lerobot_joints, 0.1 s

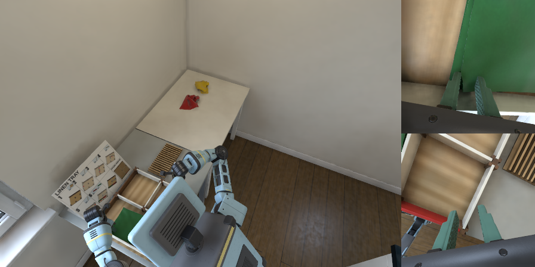R joints 140 63 -72 127 104 -105 27, 419 -279 982, 21 0 -98, 62 -77 13, 32. L joints 125 3 -83 38 -86 105 -48, 638 81 837, -24 -3 -97, -97 -9 24, 24. Torso joints 279. Base. Camera 52 219 2191, 26 -59 -77, -90 -44 4
{"right_j1.pos": 139.9, "right_j2.pos": 63.3, "right_j3.pos": -72.0, "right_j4.pos": 127.4, "right_j5.pos": 103.9, "right_j6.pos": -105.5, "right_j7.pos": 26.7, "right_grip.pos": 29, "left_j1.pos": 125.0, "left_j2.pos": 2.6, "left_j3.pos": -82.6, "left_j4.pos": 37.6, "left_j5.pos": -86.4, "left_j6.pos": 104.9, "left_j7.pos": -48.3, "left_grip.pos": 22, "t1.pos": 278.9, "forward.pos": 0.0, "left.pos": 0.0, "turn_left.pos": 0.0}

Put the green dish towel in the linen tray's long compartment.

{"right_j1.pos": 139.9, "right_j2.pos": 63.3, "right_j3.pos": -72.0, "right_j4.pos": 127.4, "right_j5.pos": 104.0, "right_j6.pos": -105.4, "right_j7.pos": 26.7, "right_grip.pos": 29, "left_j1.pos": 124.8, "left_j2.pos": 2.5, "left_j3.pos": -82.8, "left_j4.pos": 37.6, "left_j5.pos": -86.5, "left_j6.pos": 104.7, "left_j7.pos": -48.0, "left_grip.pos": 22, "t1.pos": 278.9, "forward.pos": 0.0, "left.pos": 0.0, "turn_left.pos": 0.0}
